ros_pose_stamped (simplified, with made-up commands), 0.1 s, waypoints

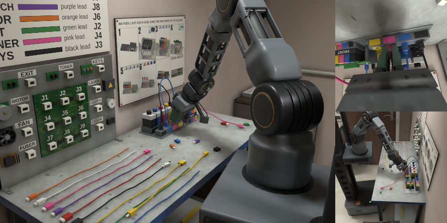R 468 -327 907, 55 -9 -83, 17 99 0, 11. Base. Camera 4 690 1301, 42 -85 -32, -90 -44 0
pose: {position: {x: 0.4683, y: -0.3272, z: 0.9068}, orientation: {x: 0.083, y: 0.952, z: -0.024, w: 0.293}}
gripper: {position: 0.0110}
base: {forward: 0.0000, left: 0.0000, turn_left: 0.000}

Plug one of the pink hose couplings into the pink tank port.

pose: {position: {x: 0.4681, y: -0.3270, z: 0.9074}, orientation: {x: 0.083, y: 0.952, z: -0.024, w: 0.293}}
gripper: {position: 0.0000}
base: {forward: 0.0003, left: 0.0000, turn_left: 0.000}
